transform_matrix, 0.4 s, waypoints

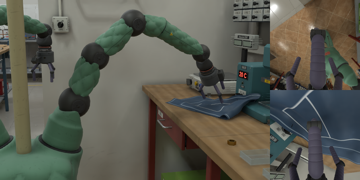R 211 -834 928, 25 -46 -85, -40 75 -52, 102. L 493 -49 974, 0 0 -100, 0 -100 0, 102. Camera -1183 -184 1269, 96 -18 -21, -18 -98 1
right matrix: -0.882 -0.401 0.248 0.211 -0.471 0.753 -0.460 -0.834 -0.002 -0.523 -0.853 0.928; gripper: 0.102
left matrix: 1.000 0.001 -0.002 0.493 0.001 -1.000 0.002 -0.049 -0.002 -0.002 -1.000 0.974; gripper: 0.102

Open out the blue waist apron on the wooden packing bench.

right matrix: -0.883 -0.398 0.250 0.213 -0.470 0.748 -0.468 -0.837 0.000 -0.531 -0.847 0.913
left matrix: 1.000 0.001 -0.001 0.493 0.001 -1.000 0.001 -0.049 -0.001 -0.001 -1.000 0.974
